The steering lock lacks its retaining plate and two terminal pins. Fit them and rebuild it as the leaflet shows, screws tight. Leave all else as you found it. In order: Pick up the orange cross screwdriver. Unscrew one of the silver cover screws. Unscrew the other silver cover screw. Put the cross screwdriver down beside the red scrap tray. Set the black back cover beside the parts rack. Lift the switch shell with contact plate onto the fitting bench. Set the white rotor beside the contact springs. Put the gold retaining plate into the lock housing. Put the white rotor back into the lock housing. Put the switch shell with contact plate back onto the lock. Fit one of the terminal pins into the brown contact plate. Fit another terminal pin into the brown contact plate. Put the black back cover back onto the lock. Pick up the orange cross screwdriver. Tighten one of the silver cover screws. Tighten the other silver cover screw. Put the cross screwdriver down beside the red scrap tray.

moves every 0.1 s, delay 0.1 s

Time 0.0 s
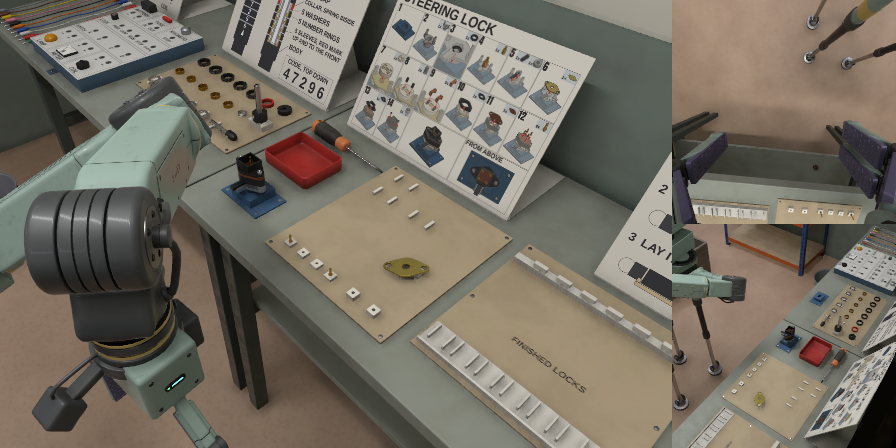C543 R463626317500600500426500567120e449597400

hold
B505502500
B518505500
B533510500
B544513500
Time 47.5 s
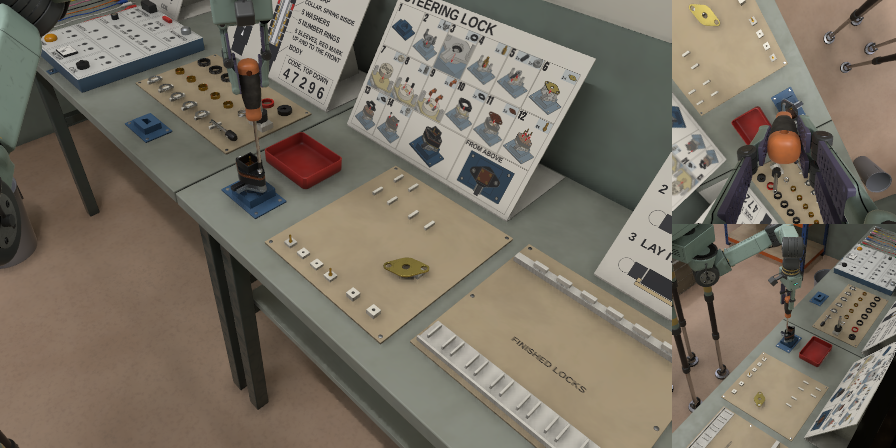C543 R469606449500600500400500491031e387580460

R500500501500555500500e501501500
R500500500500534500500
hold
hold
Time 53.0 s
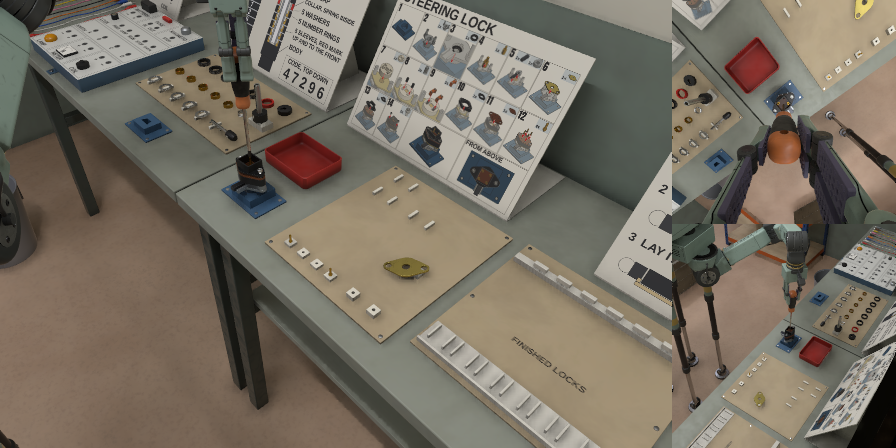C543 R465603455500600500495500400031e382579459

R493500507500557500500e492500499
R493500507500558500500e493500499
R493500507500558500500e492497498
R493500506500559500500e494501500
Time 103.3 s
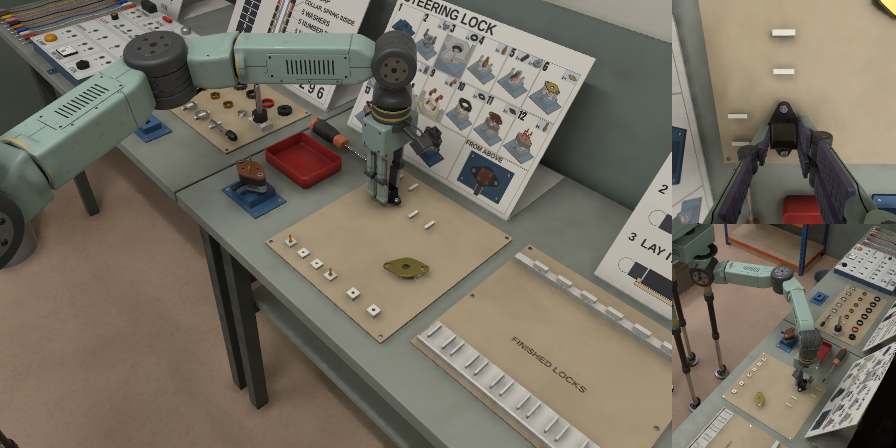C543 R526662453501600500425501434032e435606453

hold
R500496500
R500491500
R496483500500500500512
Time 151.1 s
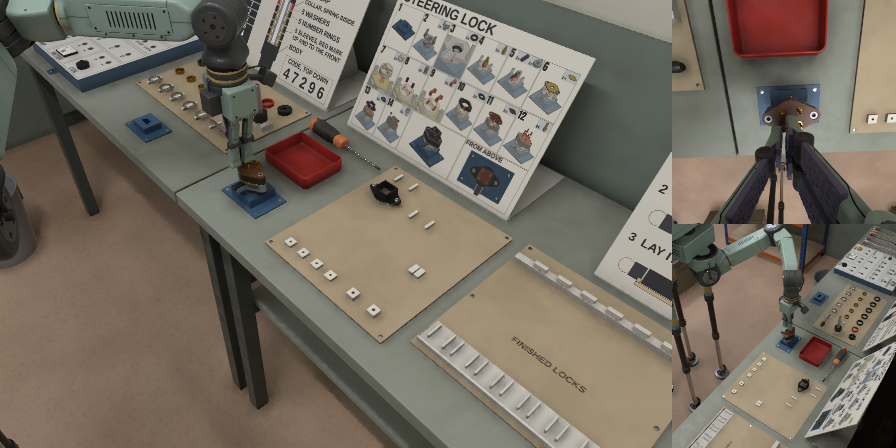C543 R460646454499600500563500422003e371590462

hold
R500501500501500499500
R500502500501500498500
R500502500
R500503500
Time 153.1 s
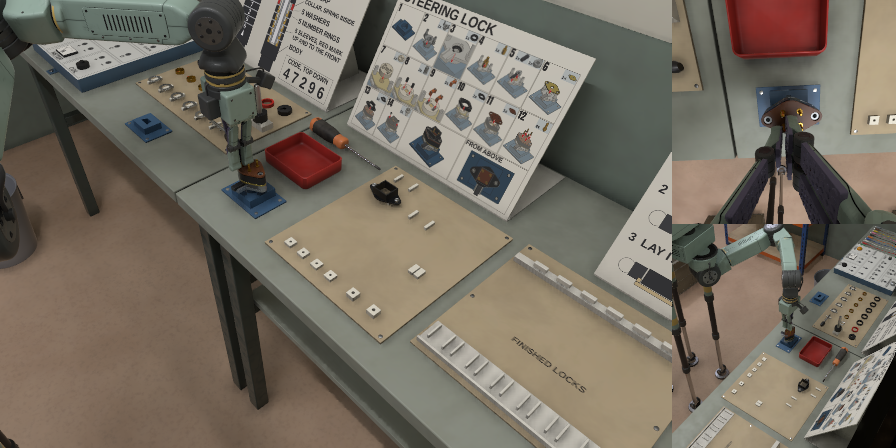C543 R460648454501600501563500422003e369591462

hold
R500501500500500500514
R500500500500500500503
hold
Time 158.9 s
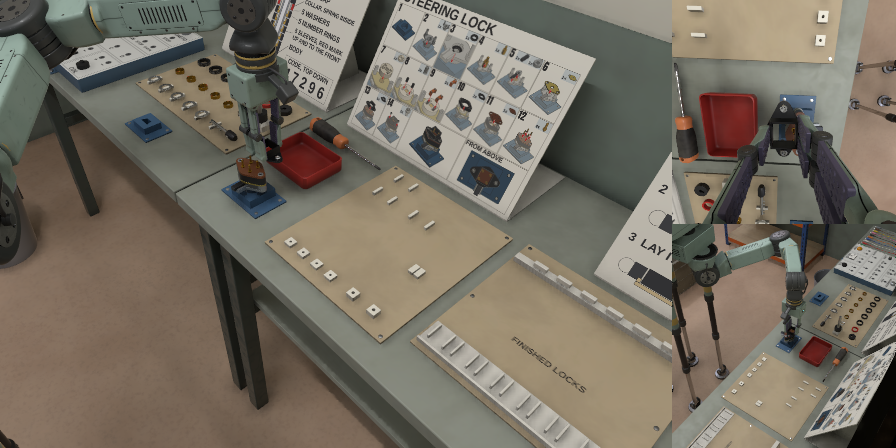C543 R470640455502600502428502431031e381596465

R490517501
R497514500
R500508500
hold
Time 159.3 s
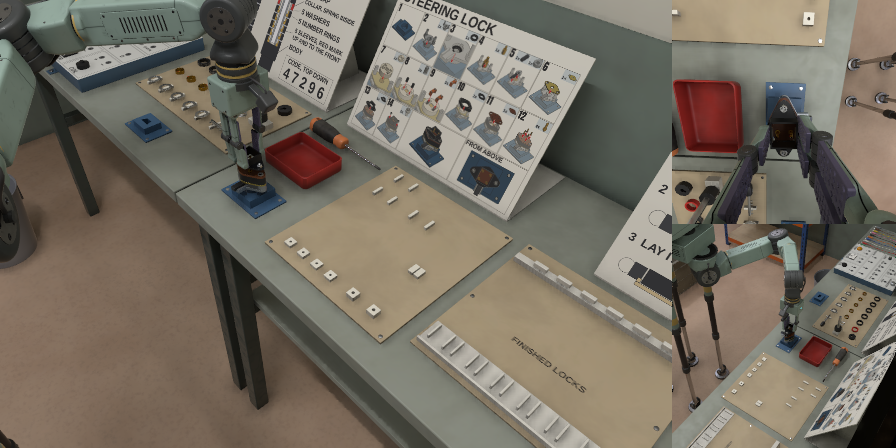C543 R464645455501600501428501431031e375599465

hold
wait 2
R500500499
R500501499500499501500
R500502500
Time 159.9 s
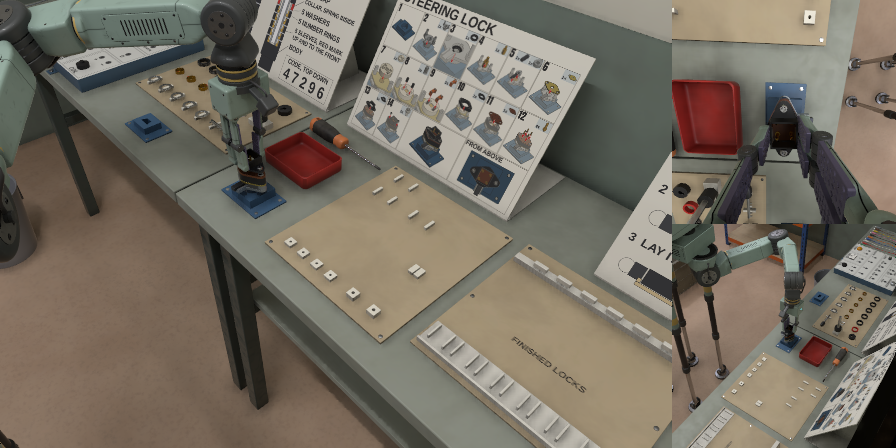C543 R465646455501600501428501431031e375599465

R500503500
R500504500
R500503500
R500503500
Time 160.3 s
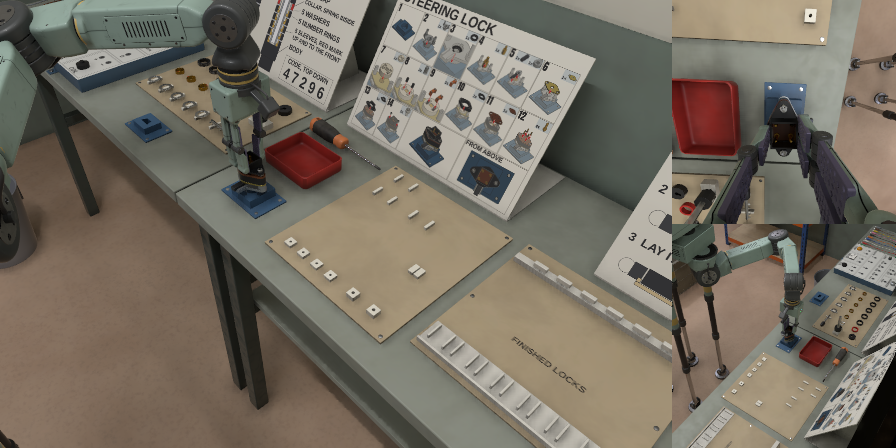C543 R464647455500600501428500430031e376599465

hold
hold
R500501500
hold
hold
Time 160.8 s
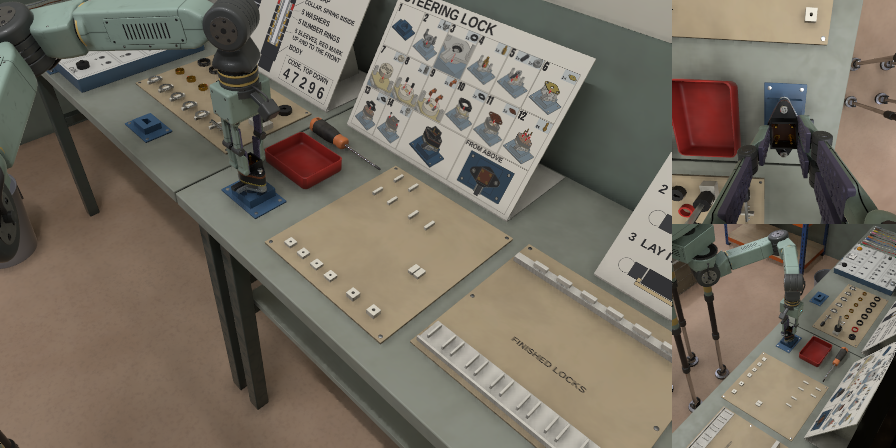C543 R465648455500600501428501430031e376600465

R500501500500500500514
R500501500500500500510
hold
hold
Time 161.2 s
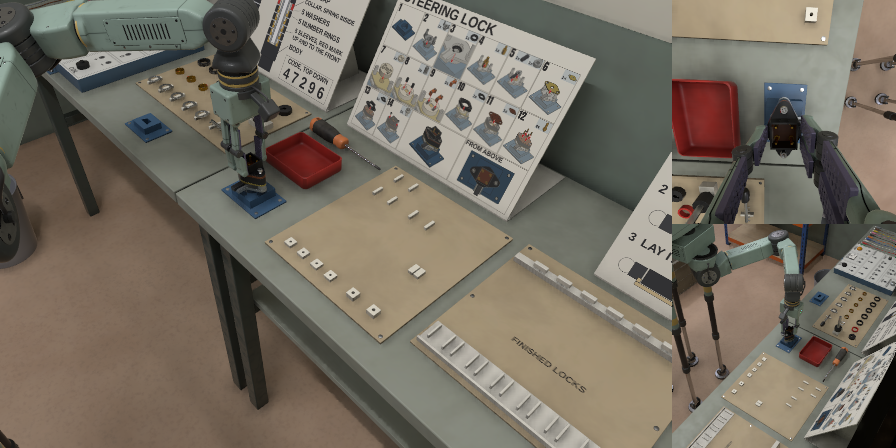C543 R465648455500600501428500430041e376600465

R500496500
R500491500
R502484502500500500497
R505479507
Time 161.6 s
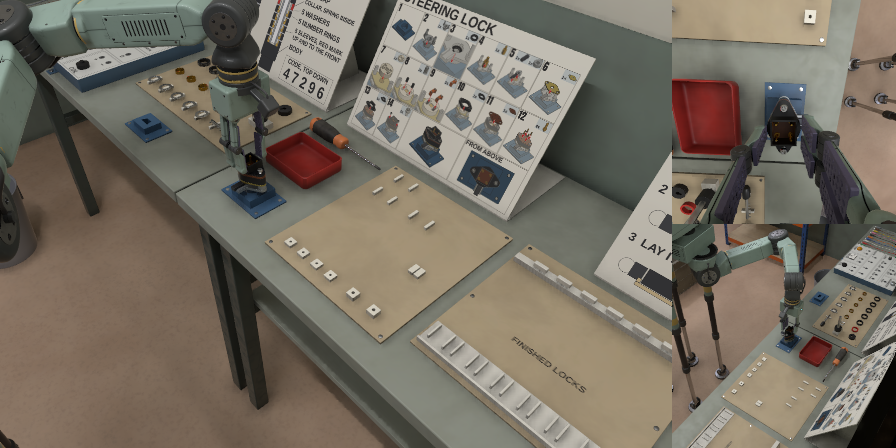C543 R465646455500600501428500430040e376599465

R512485518
R521501531500501500500
R526513540
R527516543500501500500
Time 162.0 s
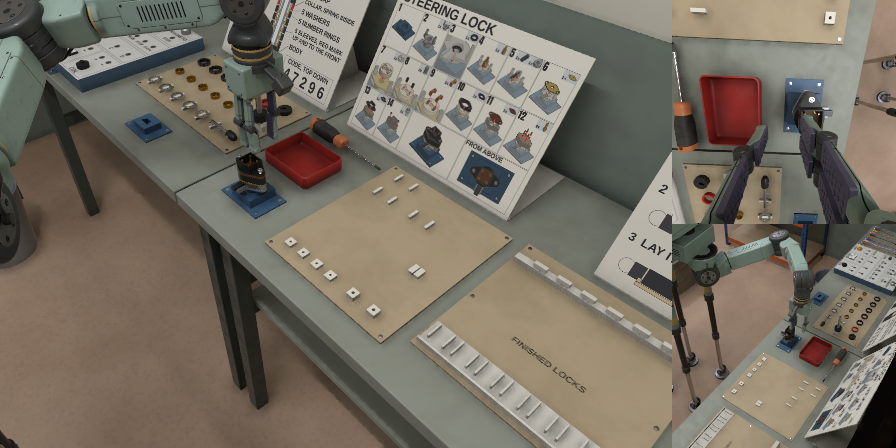C543 R471642465500600500428500431038e381597465

R528515544
R529515544501502500500
R528516543
R528515542501501499500
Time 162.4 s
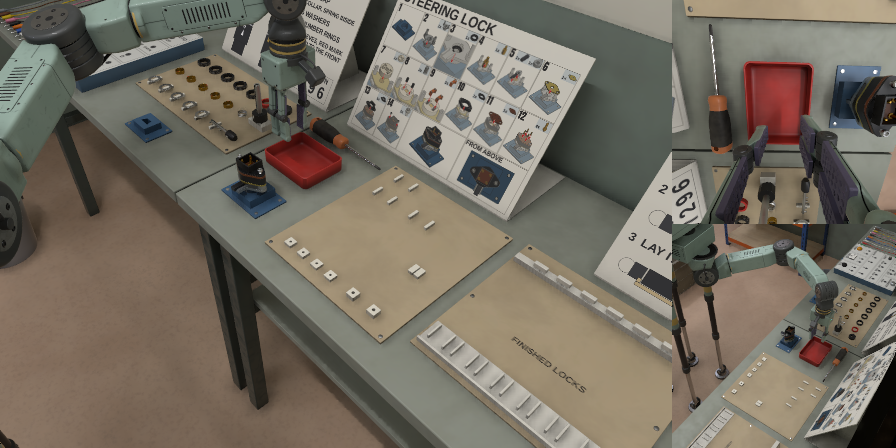C543 R484648483499600499426499432038e395601466

R527515542501501499500
R525514538
R520511530
R513507520502501499500
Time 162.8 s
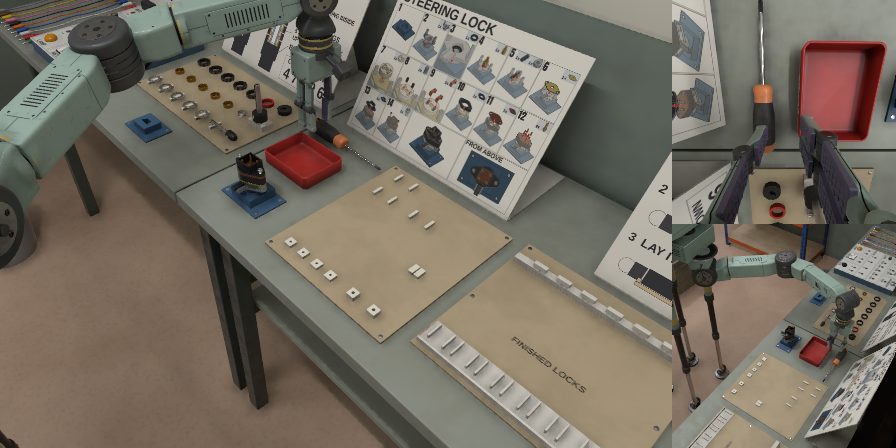C543 R495654500499600499426499433038e412604463

R507504511
R503502505
hold
hold
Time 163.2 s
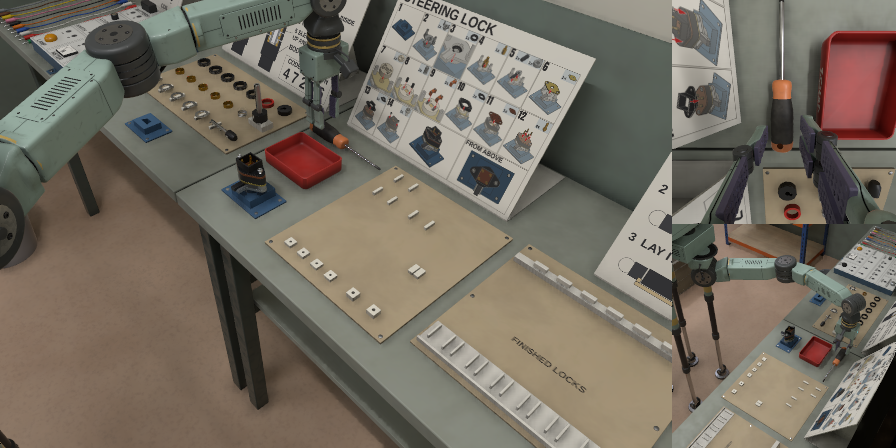C543 R498656504500600500425500434038e419605461

R501504501
R502509501500499500500
R501515501
R500518500
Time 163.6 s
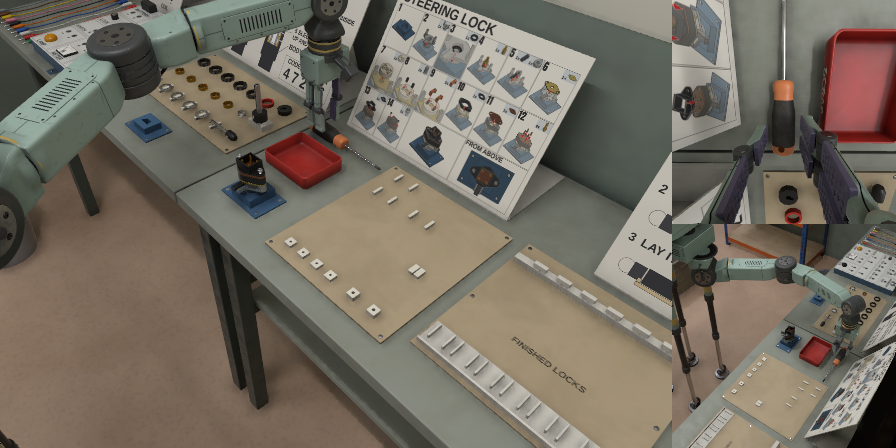C543 R498658504500600500426500433038e419606461

R500514500
R500508500
R500503500
R500501500
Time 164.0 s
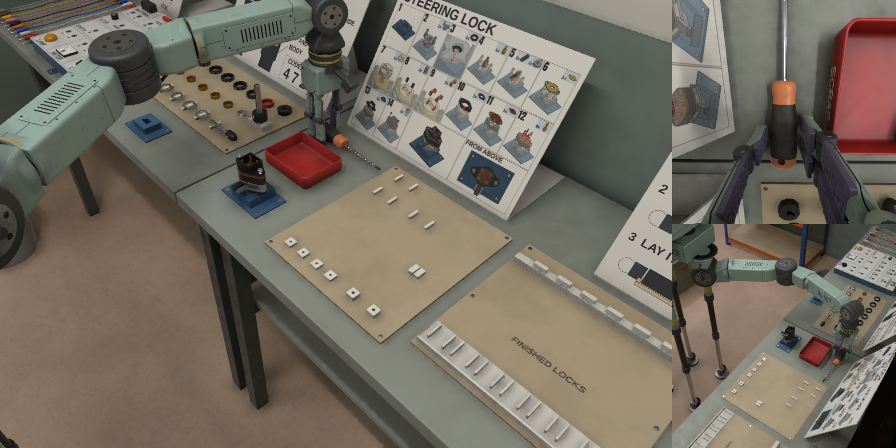C543 R498664504500600500426500433038e418609462

R500501500500500500482
hold
R500500500
hold
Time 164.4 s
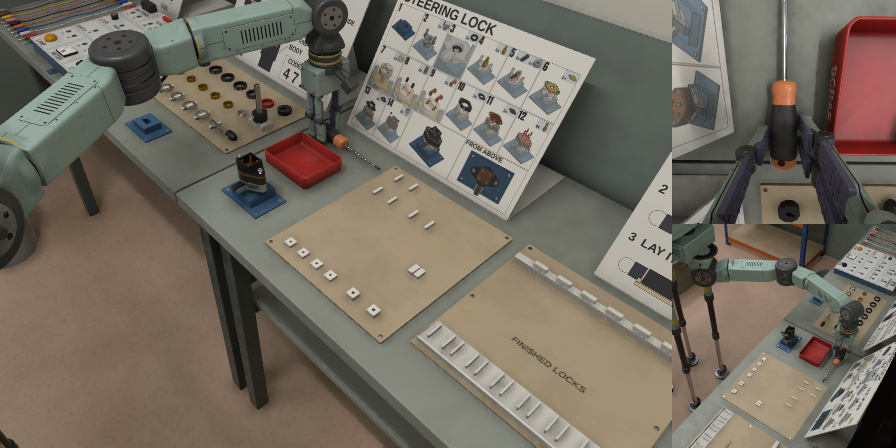C543 R498664504500600500426500433033e418609462

hold
hold
hold
hold
R500493500
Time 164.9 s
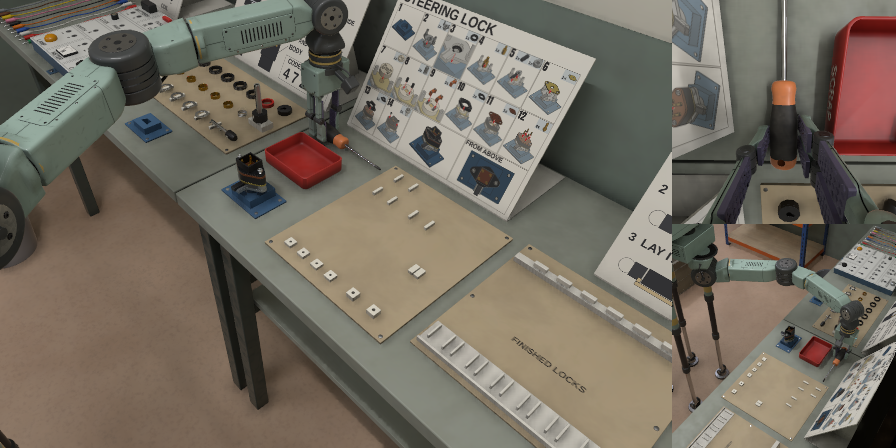C543 R498664504500600500426500433033e418609462

R500485500
R500472500
R500462499501502500500
R500459495504509500500
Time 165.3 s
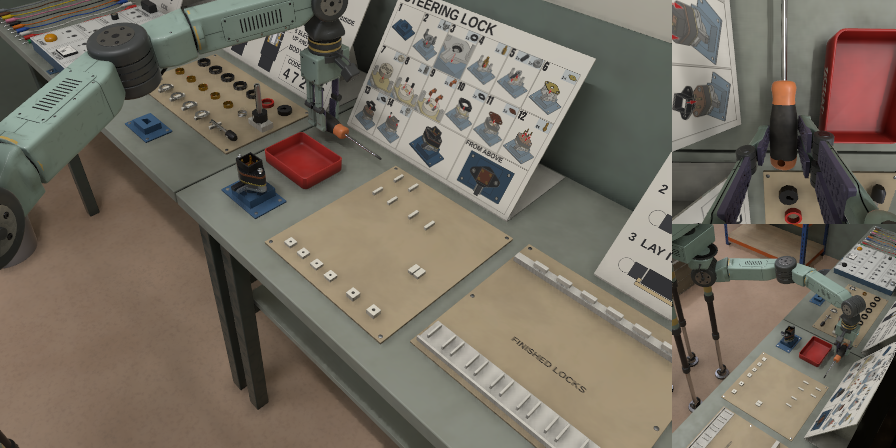C543 R498655504500600501425500433033e419606461

R500464491508517500500
R501475488511523500500
R501485486513527499500
R501489484514529499500
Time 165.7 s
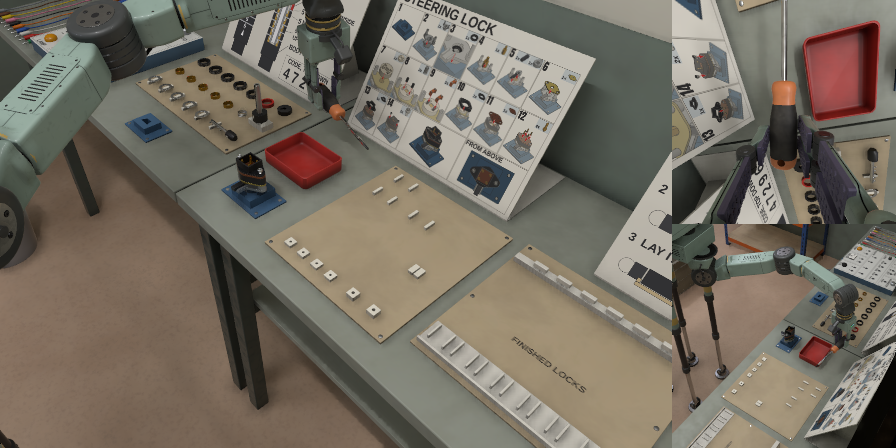C543 R498642500502599514410508457033e414597461

R501490485513529499500
R502489485513528500500e477496503
R501489485513528500500
R501490484513528499500
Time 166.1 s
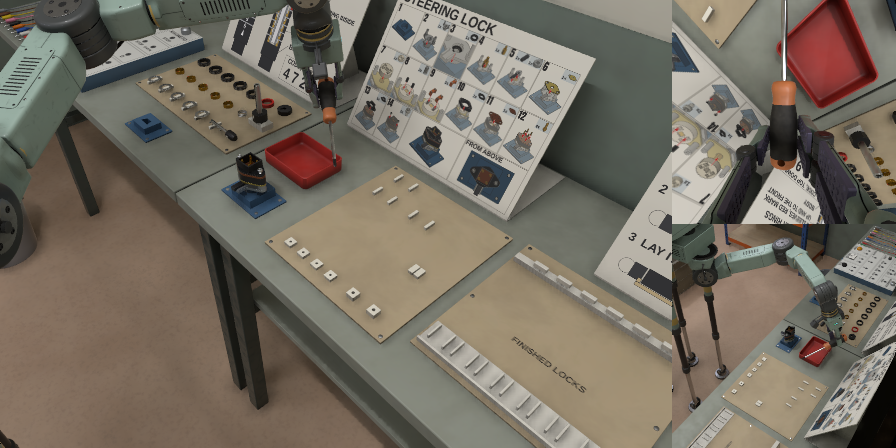C543 R499638493513594532401514501033e403594463

R501489484513529499500
R502489484513529500500
R502489484513528500500
R502490484514529499500
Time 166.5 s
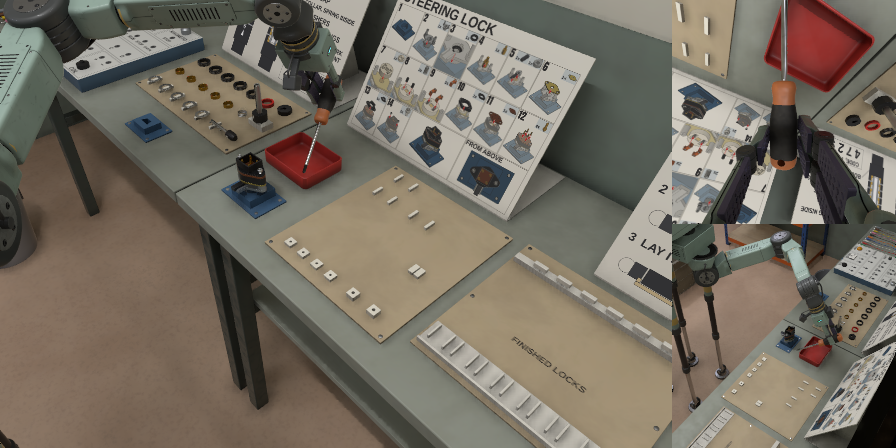C543 R499633486530586541411510545033e392592464

R500492484513527499500
R495503483509520499500
R491515484505511500500
R491518488502505500500
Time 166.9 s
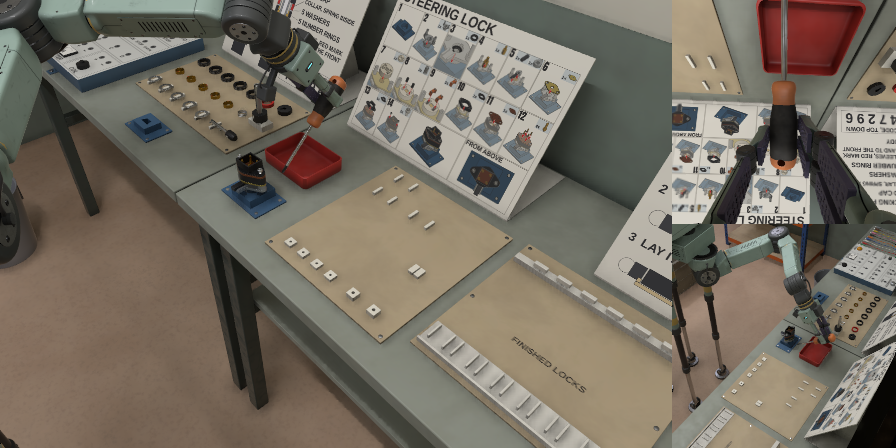C543 R498632479546578542432501573033e382592464

R493514493
R496507497
hold
hold
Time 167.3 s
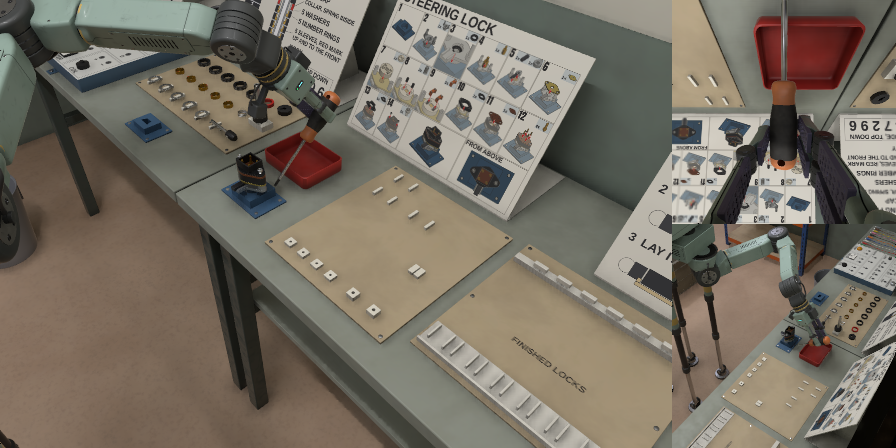C543 R496637477547578541434500575033e377595464

R500500500
hold
R498502498
R496504496
R496503496499500501500
R497500497498500502500
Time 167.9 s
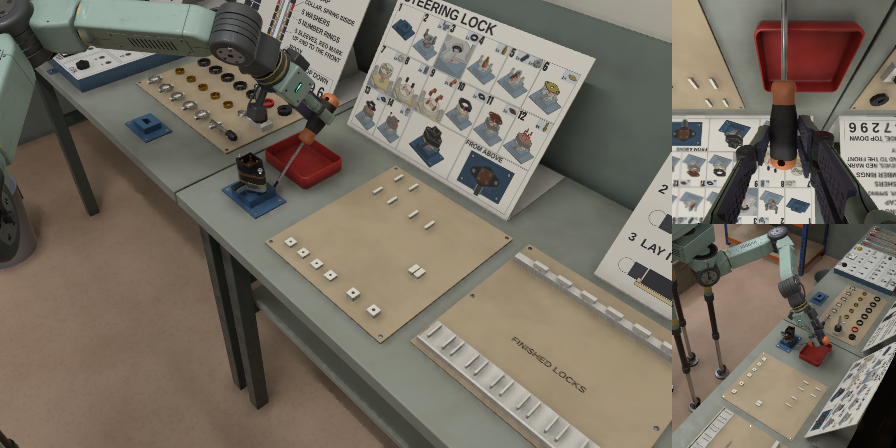C543 R495638476547578541434500575033e377595464

R495495495496500504500
R493490493494500507500
R490487491493500509500
R489485490492500509500
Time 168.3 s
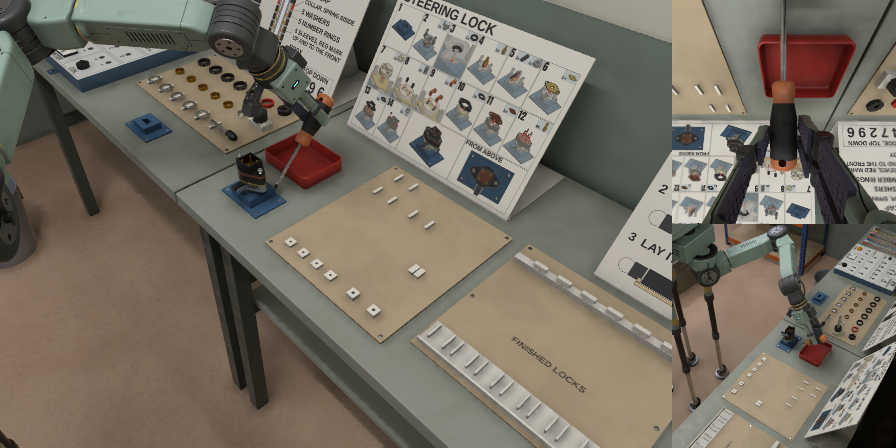C543 R493636474542582537434500575033e377593464

R487486488491500510493
R486486487490500511500
R485487486490500511500
R484489486490500511500
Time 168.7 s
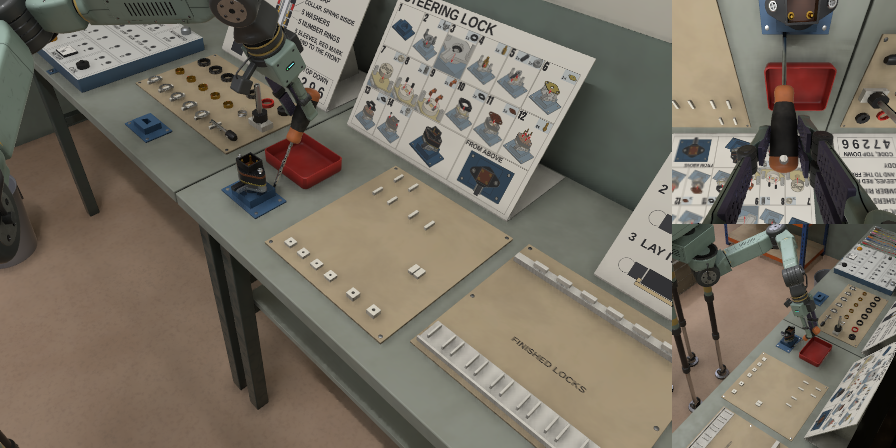C543 R487630469530592526434500575031e380588462

R483491485490500511500
R484491485490500511500
R485493486490500511500
R485496486491500510504
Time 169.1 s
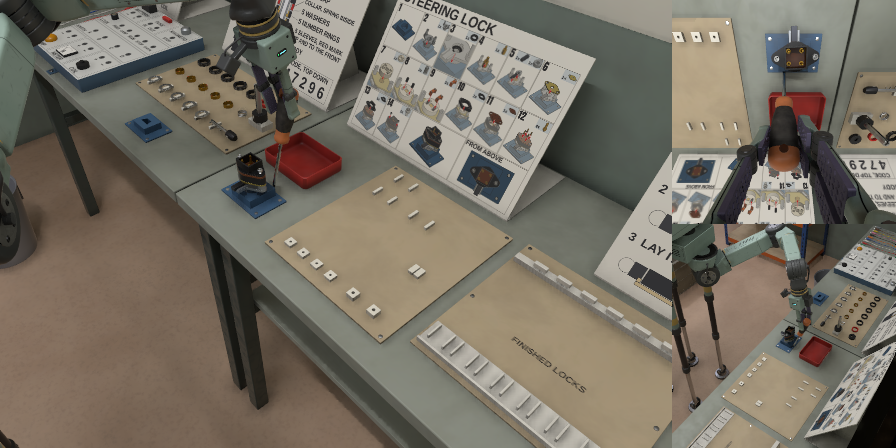C543 R480626463516598513434500575031e382584461

R487498488492500509500
R490498490494500507500
R493499494496500505500
R495499496497500504490
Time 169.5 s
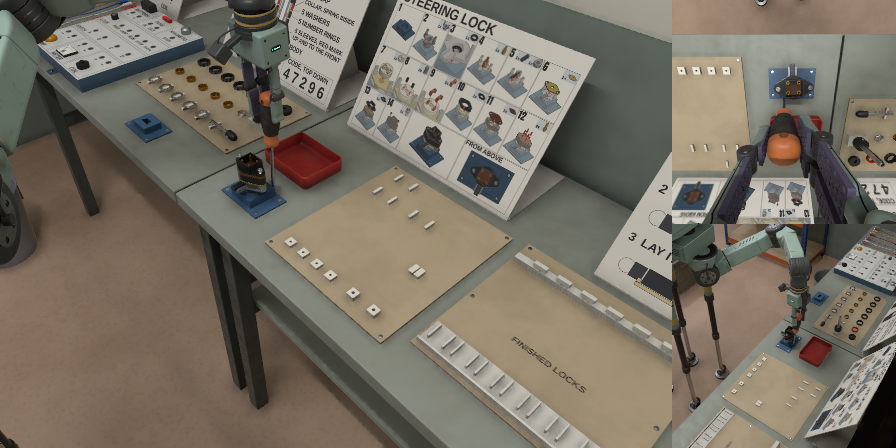C543 R475625458503600503434500575032e384583461

R497495498
R499489499
R500477500
R500467500
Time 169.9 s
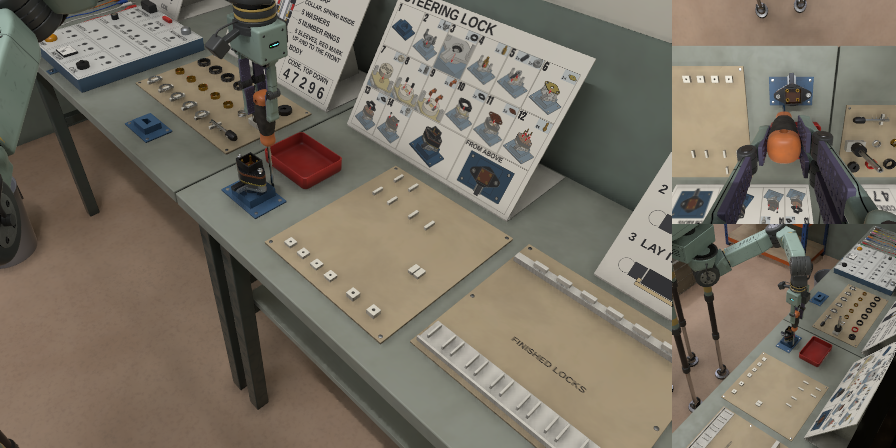C543 R473622457500600500434500575031e385582461

R500463500
R500465500
R501473500
R500483500
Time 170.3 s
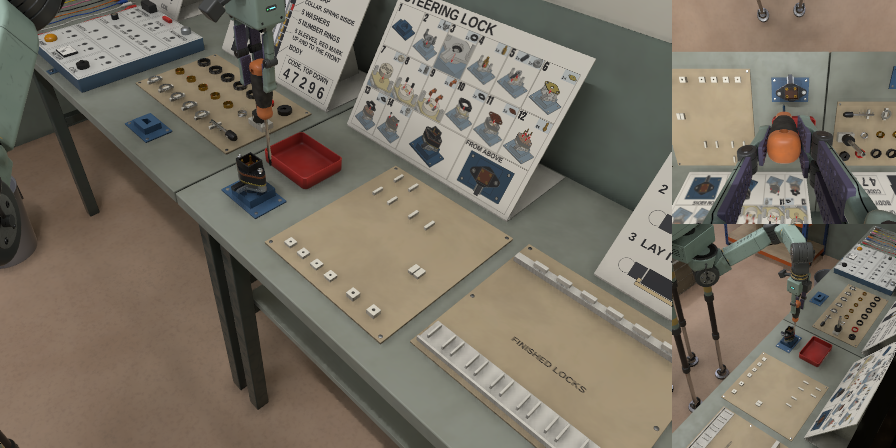C543 R473608457500600500434500575031e388576458

R500493500
hold
hold
R501500500500476500500
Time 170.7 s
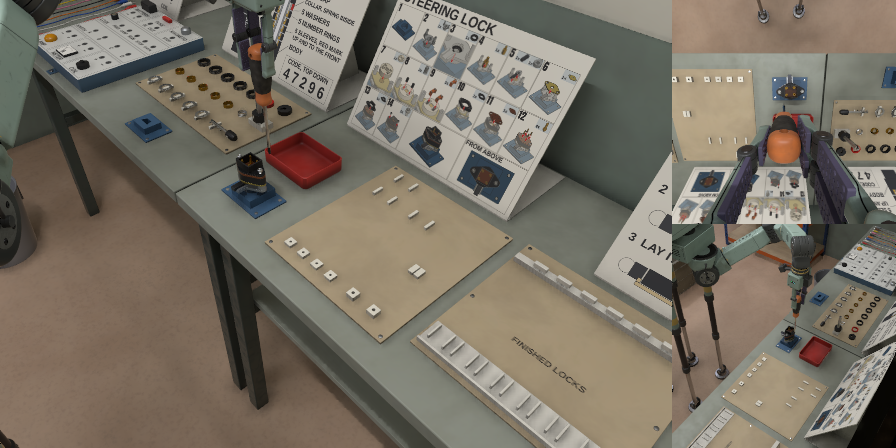C543 R473603457500600500434500575031e389574457

R501499499500452500500e497491495
R500498498500443500500e497492495
R500499498500443500500e499499499
R500500498500442500500e498498499
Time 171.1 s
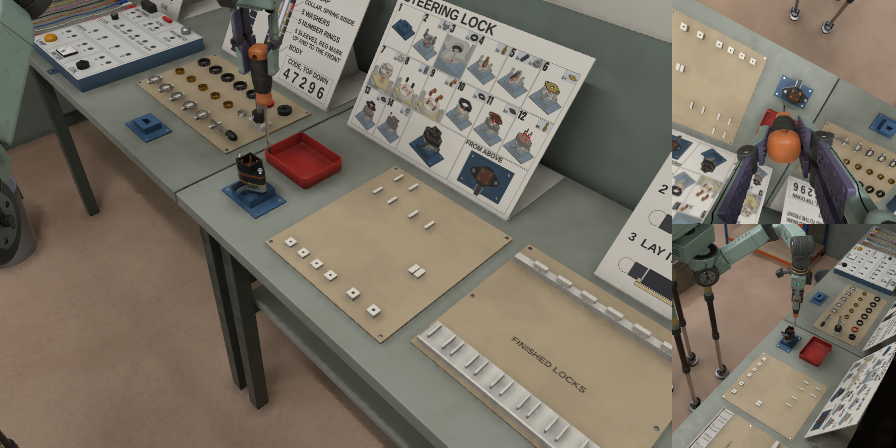C543 R473603456500600500404500529031e388571455

R500500497500442500500e498500500
R499500496500442500500e499503501
R499500496500442500500e498499499
R498500497500443500500e498499500
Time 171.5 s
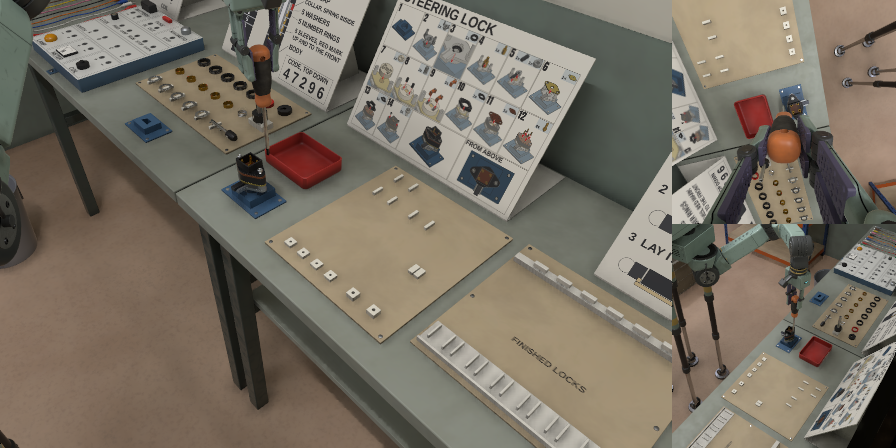C543 R473603455500600500416500445031e388571455

R497499496500442500500e498502501
R497500496500443500500e497499499
R498500496500441500500e498500500
R497499495500441500500e498500500
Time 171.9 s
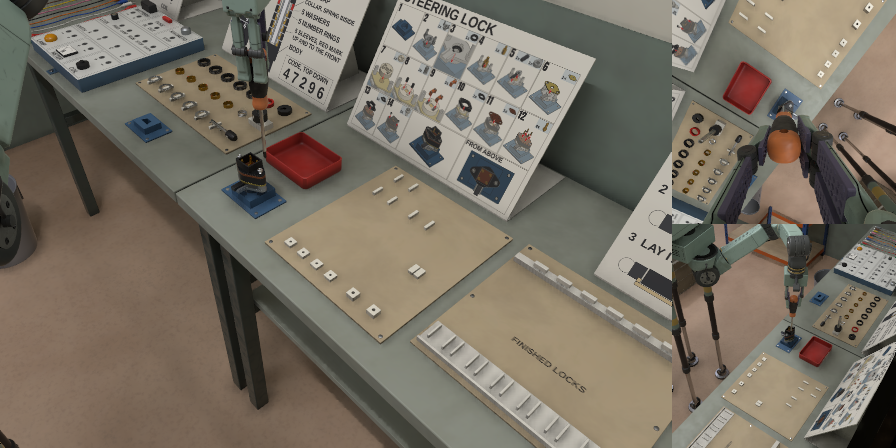C543 R472603453500600500485500401031e387571455

R497500495500443500500e497499499
R497500496500442500500e497501501
R497499496500441500500e496499500
R496500497499442500500e496497498
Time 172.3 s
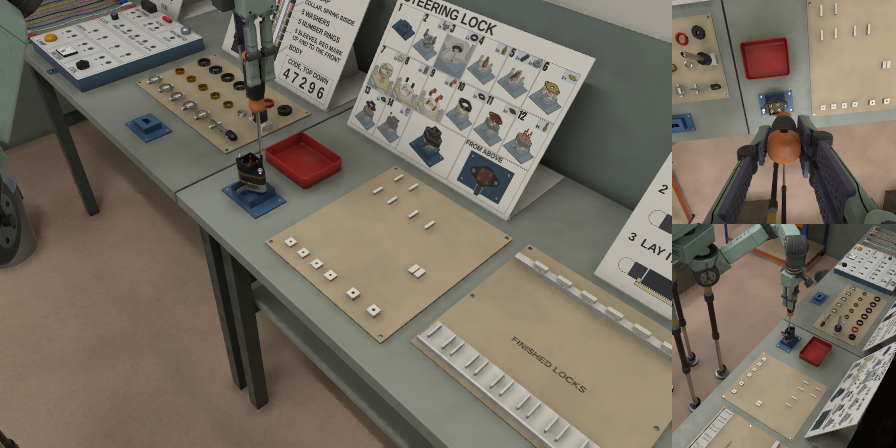C543 R471603451500600500566500425031e385571455

R497502497499443500500e497502500
R498503499500443500500e498504502
R499503500500442500500e498501501
R499503500500442500500e499503502
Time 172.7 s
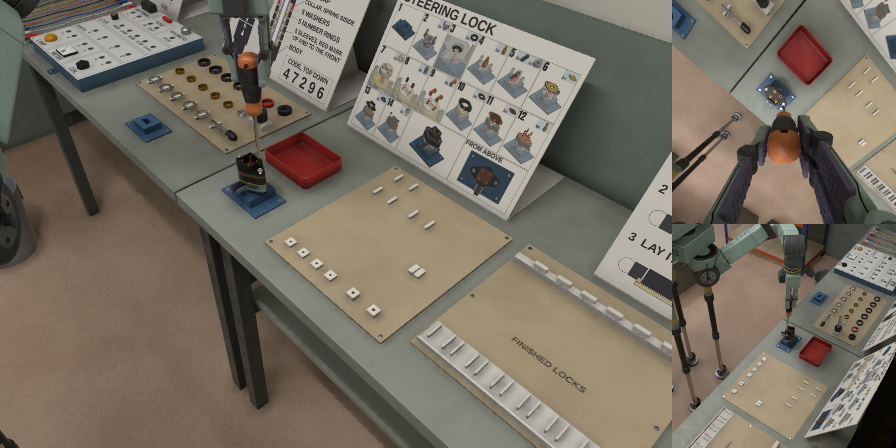C543 R470604450500600500600500501031e384571455

R498502499500443500500e497496497
R499502499500442500500e497494496
R499500499500446500500e497492495
R499500499499467500500
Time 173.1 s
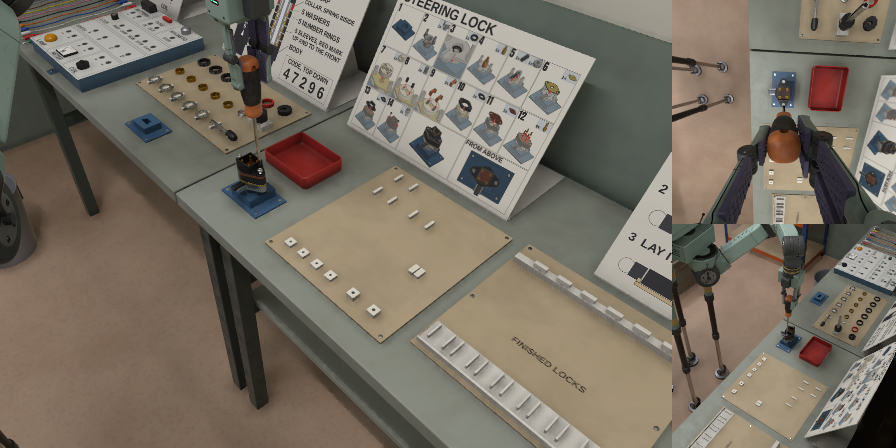C543 R469605450500600500563500577031e383570454

hold
R500500500500498500500
hold
hold
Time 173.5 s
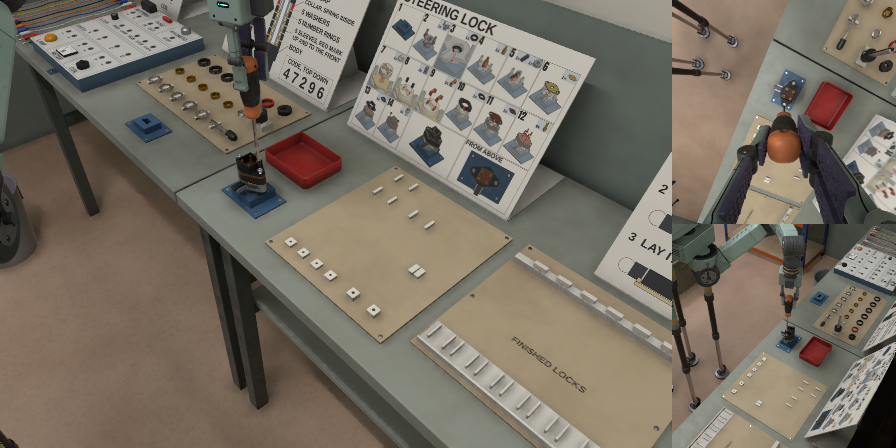C543 R469605450500600500538500592031e382568453

R500501500
R500502500
R500504500
R500506500500503500500
